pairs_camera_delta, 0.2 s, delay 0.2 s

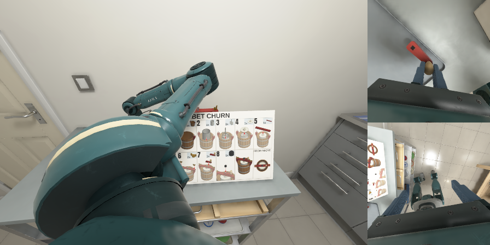R 320 133 47, 0 82 57, 47 50 -73, 110. L -209 103 619, 0 82 57, 57 46 -67, 20. Base. Head 62 35. Camera 512, 0 -82 -57

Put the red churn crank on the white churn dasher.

L: position x=+0 y=-14 z=-8 grip=-19 | base forward=+0 left=+0 turn_left=+0.0
